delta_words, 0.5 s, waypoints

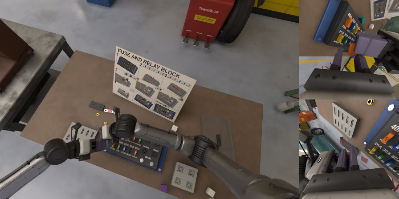R -209 667 78, -69 71 -14, 70 71 13, 8. L -219 673 35, 69 71 14, 70 -70 14, 33. Base. Head -11 69. Camera 1660, 0 93 36, 100 0 0

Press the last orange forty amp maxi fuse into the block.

R right 3 close 8 L left 2 up 2 near 1 open 12 B500500500 E500500
